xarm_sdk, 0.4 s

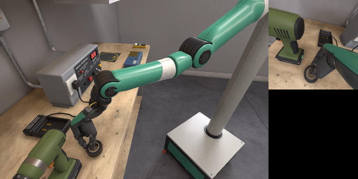R 920 -93 933, 11 37 -92, 59 -77 -24, 1, tips 21 43 153, 24 73 155, 9 54 86. Camera 935 260 1428, -44 -66 -60, -83 56 -1
arm.set_servo_cartesian([919.6, -93.1, 932.8, -165.4, -17.4, 32.7])
arm.set_gripper_position(4)
arm.move_thumb(21.0, 42.6, 153.0)
arm.move_index(23.9, 73.1, 155.3)
arm.move_middle(8.6, 54.0, 85.6)

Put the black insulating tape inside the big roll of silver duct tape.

arm.set_servo_cartesian([908.5, -93.3, 961.0, -165.3, -17.4, 32.7])
arm.set_gripper_position(0)
arm.move_thumb(23.0, 48.6, 151.0)
arm.move_index(24.9, 66.0, 153.1)
arm.move_middle(8.7, 55.0, 82.7)
